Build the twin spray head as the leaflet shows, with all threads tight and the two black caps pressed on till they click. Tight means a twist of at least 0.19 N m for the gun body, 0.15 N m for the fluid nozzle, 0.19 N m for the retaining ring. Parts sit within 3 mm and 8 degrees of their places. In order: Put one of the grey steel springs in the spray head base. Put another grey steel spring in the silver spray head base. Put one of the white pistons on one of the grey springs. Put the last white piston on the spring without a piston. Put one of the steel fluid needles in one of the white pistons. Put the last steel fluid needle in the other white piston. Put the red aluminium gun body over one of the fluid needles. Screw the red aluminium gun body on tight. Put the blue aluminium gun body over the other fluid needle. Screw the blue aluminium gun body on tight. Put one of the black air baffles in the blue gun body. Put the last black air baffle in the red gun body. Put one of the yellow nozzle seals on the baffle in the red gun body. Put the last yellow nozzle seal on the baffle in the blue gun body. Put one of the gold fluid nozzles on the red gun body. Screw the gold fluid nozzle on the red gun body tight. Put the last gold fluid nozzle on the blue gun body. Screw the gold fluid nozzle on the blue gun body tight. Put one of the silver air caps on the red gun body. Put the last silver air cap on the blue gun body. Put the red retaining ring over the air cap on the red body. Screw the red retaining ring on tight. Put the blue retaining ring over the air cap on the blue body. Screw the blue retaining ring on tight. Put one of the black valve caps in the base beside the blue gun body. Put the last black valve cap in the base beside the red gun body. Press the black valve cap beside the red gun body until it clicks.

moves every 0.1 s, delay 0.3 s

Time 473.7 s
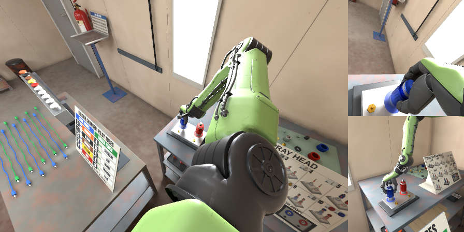C550 R516664379496600500479499598036t515520624i524571625m506572625r490543556e556551345 E448550

R498500499500500500500t499500500i500499500m500500501
Rt499498500i500501500m500501500
Rt500497500i500502500m500503500
Rt500496500i500504500m500503500
Rt500493500i500509500m500508500r500499502
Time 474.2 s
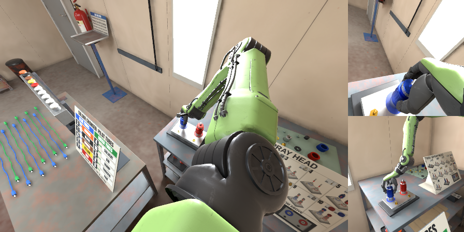C550 R516664379489599500491499600038t515519624i524572626m506573625r490543556e556551346 E448550

R500499500i500509500m500508500r500499505
Rr500499505
Rm500502500r500499506
Rr500499505
R499500500501497498500r500499504
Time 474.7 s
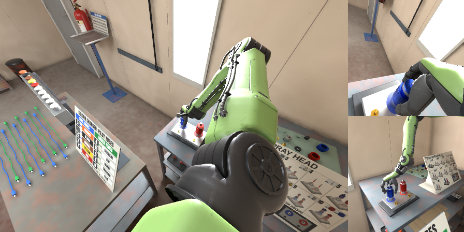C550 R516664379489599499490500600054t514512624i524580626m506581625r490542558e556551345 E448550

R498501499501490494500
R498501499501485492500
R499500500500484493500
R500499500500484496500
R501499500500484498500
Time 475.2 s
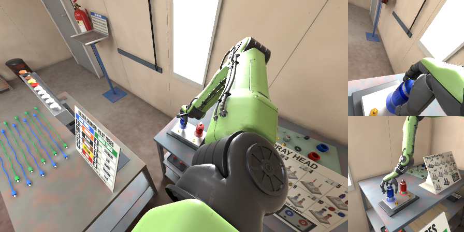C550 R516664379493600499485499599057t514510624i524583626m506583625r490540565e555551346 E448550

R501500500500484500500
R500501500501484500500
R499501499501483499500
R499501499502483498500
R499501500500484499500
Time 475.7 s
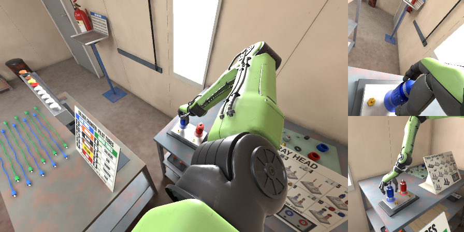C550 R516664379500600499457501590057t514510624i524583626m506583625r490540566e564553342 E448550

R500501500498484501500
R501500501497484502500
R501499500498484503500
R501498500499484502500
R500498499501484500500
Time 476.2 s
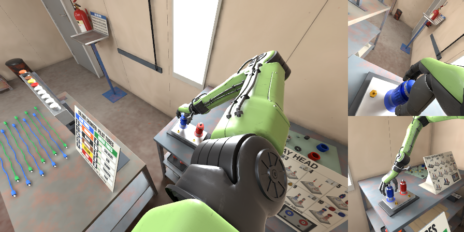C550 R516664379502600499432502574057t514510624i524583626m506583625r490540566e570557338 E448550

R499498499503484498500
R499498499505484498500
R500499499506484498500
R501499498506484498500
R500499498504488498500
